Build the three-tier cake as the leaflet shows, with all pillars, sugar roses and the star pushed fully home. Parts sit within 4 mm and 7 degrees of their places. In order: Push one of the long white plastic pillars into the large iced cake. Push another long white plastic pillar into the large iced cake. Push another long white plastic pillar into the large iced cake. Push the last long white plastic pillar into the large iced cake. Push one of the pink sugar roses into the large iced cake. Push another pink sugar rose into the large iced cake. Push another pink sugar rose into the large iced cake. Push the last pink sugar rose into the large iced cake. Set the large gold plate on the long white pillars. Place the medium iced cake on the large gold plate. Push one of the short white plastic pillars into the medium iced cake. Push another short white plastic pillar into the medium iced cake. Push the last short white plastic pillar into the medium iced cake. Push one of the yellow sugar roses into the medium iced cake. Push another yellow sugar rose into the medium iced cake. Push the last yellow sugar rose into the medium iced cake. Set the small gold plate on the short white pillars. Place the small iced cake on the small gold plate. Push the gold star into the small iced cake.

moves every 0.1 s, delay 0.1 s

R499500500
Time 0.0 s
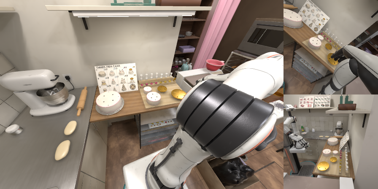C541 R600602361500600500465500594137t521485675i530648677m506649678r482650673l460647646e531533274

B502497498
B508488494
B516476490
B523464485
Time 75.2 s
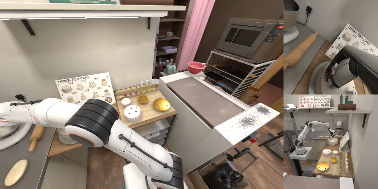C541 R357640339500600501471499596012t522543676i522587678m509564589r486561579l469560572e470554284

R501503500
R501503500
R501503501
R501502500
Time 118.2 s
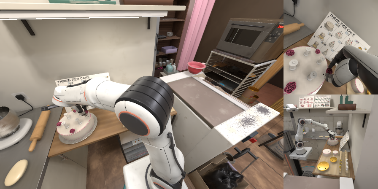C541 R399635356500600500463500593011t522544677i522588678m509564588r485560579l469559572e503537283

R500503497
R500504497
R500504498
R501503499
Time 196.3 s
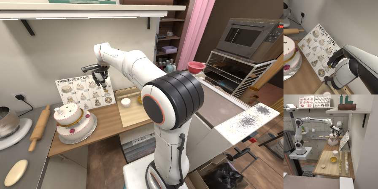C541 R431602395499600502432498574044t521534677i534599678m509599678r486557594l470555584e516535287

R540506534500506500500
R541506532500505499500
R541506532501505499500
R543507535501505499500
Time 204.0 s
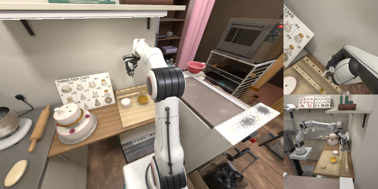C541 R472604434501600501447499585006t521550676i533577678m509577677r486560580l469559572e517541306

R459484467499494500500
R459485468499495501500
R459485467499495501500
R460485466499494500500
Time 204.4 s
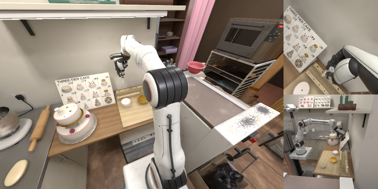C541 R454597420501600501441500580006t521550676i533577678m509577677r486561580l469559572e515538299

R460485466499494500500
R460486467499495501500
R460489467499495501500
R461491466500494501500
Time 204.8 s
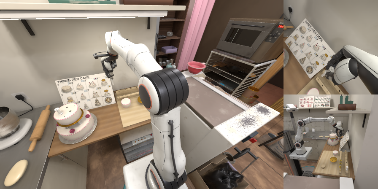C541 R436592406501600500434500575006t521550676i533577678m509577677r486561580l469559572e512537294

R461492465500494501500
R462491464499495500500
R462492464499495500500
R461493465500495501500
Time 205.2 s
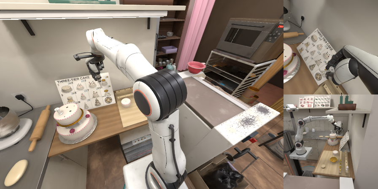C541 R418588390501600500428501570006t521550676i533577678m509577677r486561580l469559572e509537291

R460494465500495501500
R460495465499494501500t499507498i499495498m500497499
R461497466499494501500
R459496467500495501500t500506498i499496498
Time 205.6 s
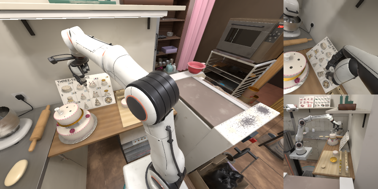C541 R400587375501600500423501563006t521550676i533577678m509577677r486561580l469559572e504538290

R460498468500495501500t501507498
R463500469499495501500
R469504473499496501500
R474509476500497501500
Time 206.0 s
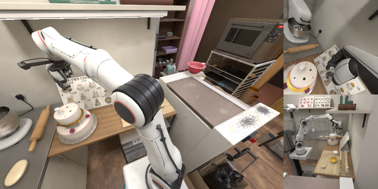C541 R382586361501600500418501558006t521550676i533577677m509577678r486561580l469559572e496540290

R482514482
R490515489t500506499
R497513495t501507499
R500510498t501506499
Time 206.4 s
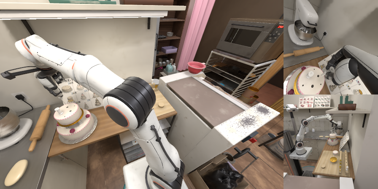C541 R375593355501600501417501556006t521550677i533577677m509577678r486561580l469559572e494541289

R501505499t500505498i500497499m500498499
Rr500500501l501500501
hold
hold
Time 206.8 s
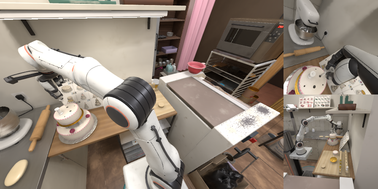C541 R375595355501600500417500556006t521550676i534577677m509578678r486561580l469559573e494541289

hold
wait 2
R503499500
hold
hold
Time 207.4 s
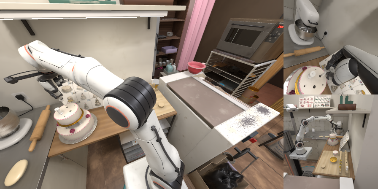C541 R375595355501600500417500556006t520550676i534577677m509578678r486561581l469559573e495541289

hold
R502501498501500501500t501505499m500497499r500499500l500499501
R503503497503500501500
R503505496503500501500
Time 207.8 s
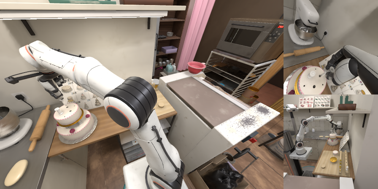C541 R375596354500600501417499556006t521550676i534577677m509578678r486560581l469559574e496540288

R503505496503500502500
R503507498
R502508500
R502512500
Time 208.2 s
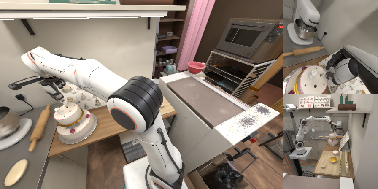C541 R376599354498600505417496556006t521550676i534577677m509577678r486560581l469558574e498539287

R502515499
R503517499
R503518499
R501517500501500500500
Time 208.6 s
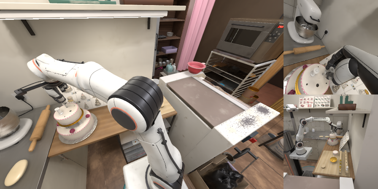C541 R376606354498600505417496556006t521550676i534577677m509577678r486560581l469558574e498539286

R500514500
R500509500
R501505499
hold
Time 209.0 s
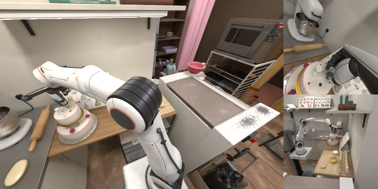C541 R375612354498600506417496556006t521550676i534577677m509577678r486560581l469558574e497539287

hold
hold
Rt501502499i499499499m500499499
Rt499500500i500499500m500499500
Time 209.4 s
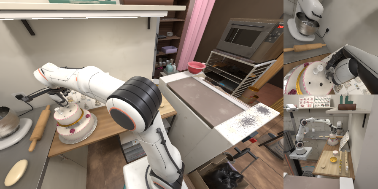C541 R375613354498600506417496556006t521550676i534577677m509577678r486560581l469558574e497539287

Rt500499500i500501500m500501500
Rt500498500i500502500m500502500
R501499500t500498500i500503500m500503500
Rt500497500i500503500m500503500
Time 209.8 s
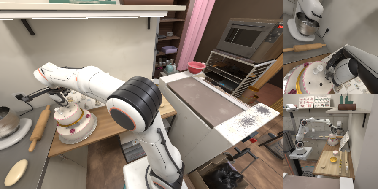C541 R375613354498600506417496556011t521547676i534579677m509579678r486560581l469558574e497539287

R501499499t500492500i500510500m500511500r500498503l501498503
Rt500488500i500515500m500515500r500498506l501498505
Rt500488500i500516500m500515500r500499505
Rt500494500m500509500
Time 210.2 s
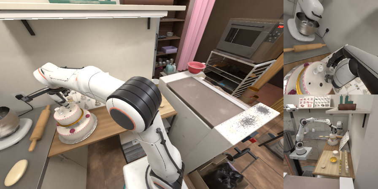C541 R375613354498600506417496556038t521536677i534594677m509595678r486558587l469556578e497539287

Rr500500503l500500502
Rl500500502
R502495500r500500503l500500502
R502489500r500500503l501500502
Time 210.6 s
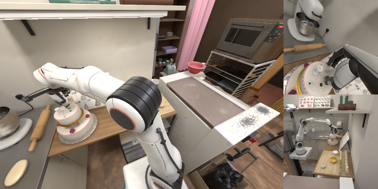C541 R375612354498600506417496556044t521534677i534598677m509599678r486558590l469556581e497539287

R502480500r500500503l501500502
R502473500r500500503l501500502
R506473503r500499502l500500502
R514478509l500499502
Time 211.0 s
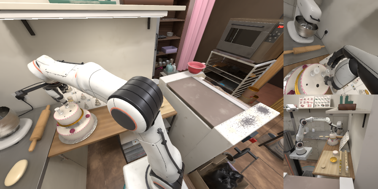C541 R376602354498600506417495556044t521534677i534599677m509599678r486558593l470556583e499539286

R526485517499502500500
R536489526499505500500
R542492532500507500500
R544495534500509500500
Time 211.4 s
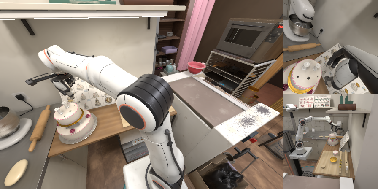C541 R390597365498600505421495561044t521534677i534599677m509599678r486557594l470555585e505536286

R544497534499509500500
R544500534499510499500
R544502533500510499500
R545502532500510499500
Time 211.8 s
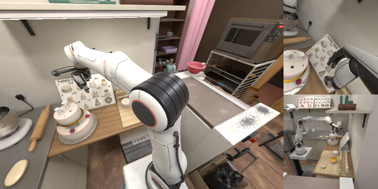C541 R408597380498600504431496572044t521534677i534599677m509599678r486557594l470555585e511535286

R545503532500509499500
R543505532500509499500
R542505533500510499500
R542505535501510499500
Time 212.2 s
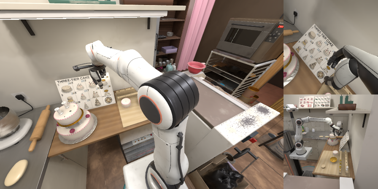C541 R427600394499600503442497581044t521534677i534599677m509599678r486557594l470555585e514535287

R543505537501510499500
R542505535500509499500
R542505533500509500500
R543508533500510500500
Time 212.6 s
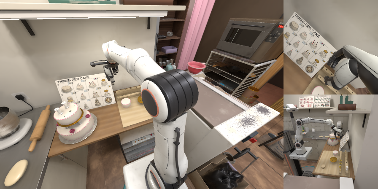C541 R445602410499600502454498589044t521534677i534599677m509599678r486557594l470555585e516536291

R544508533501510499500
R545507533501509499500
R544507532500509499500
R543509532500510499500
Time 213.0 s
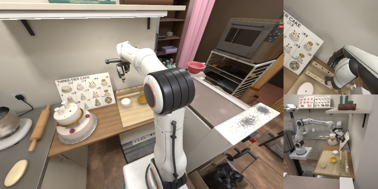C541 R464606425500600501467498594044t521534677i534599677m509599678r486557594l470555585e517537298

R542511533501510499500
R541511534501510500500
R543512534501510500500
R545514532500509499500
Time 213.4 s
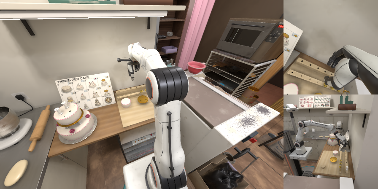C541 R483611440499600501482499598044t521534677i534599677m509599678r486557594l470555585e518541307

R545513531500509499500
R545512532501510499500
R543511531501510500500
R543511531501509500500
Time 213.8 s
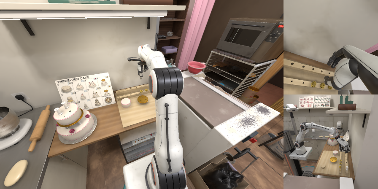C541 R502617454500600500496500600044t521534677i534599677m509599678r486557594l470555585e521547319

R543513532501509499500
R541514532501510499500
R537516530501509499500
R535520527501508499500
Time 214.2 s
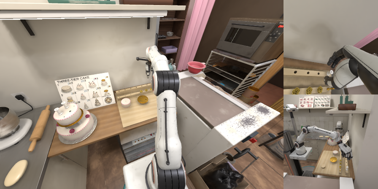C541 R520624468500600499510501600044t521534677i534599677m509599678r486557594l470555585e525557332

R529522522501506499500
R521522516
R511518509
R504513503501501500500
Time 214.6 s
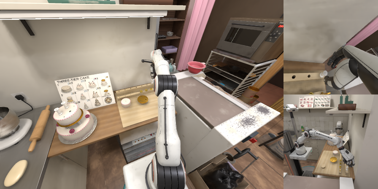C541 R530633476500600499515501599044t521534677i534599677m509599678r486557594l470555585e528566339

R500507501
hold
hold
hold
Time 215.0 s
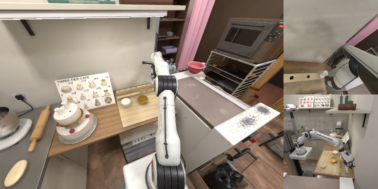C541 R530635476500600499516501599044t521534677i534599677m509599678r486557594l470555585e528566340

hold
hold
R499499498
R498499498
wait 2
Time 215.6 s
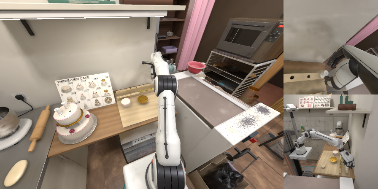C541 R529636476500600499516501599044t521534677i534599677m509599678r486557594l470555585e528566339

hold
R500506499
R500515499
R500522499
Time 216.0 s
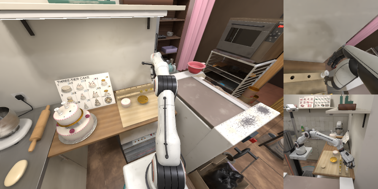C541 R529639476500600499516501599044t521534677i534599677m509599678r486557594l470555585e528566340

R501522499
R501517498
R500510498501500500500
R500504499
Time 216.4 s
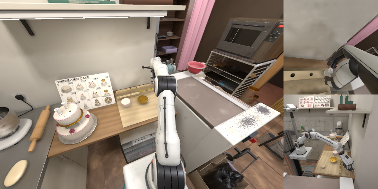C541 R530647476500600500516500599044t521534677i534599677m509599678r486557594l470555585e528567340

hold
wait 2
Rt501505500i500497500m500495500
hold
R500499498t500505500i500497500m500495500
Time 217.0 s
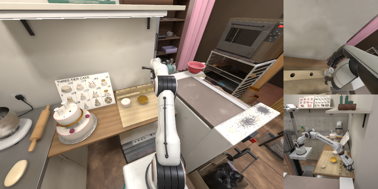C541 R530647476500600500516500599039t521537677i534597677m509596678r486557594l470555585e528567340

Rt500504500i500497500m500495500
Rt500504500i500497500m500495500
Rt500504500i500497500m500495500
Rt500504500i500497500m500495500
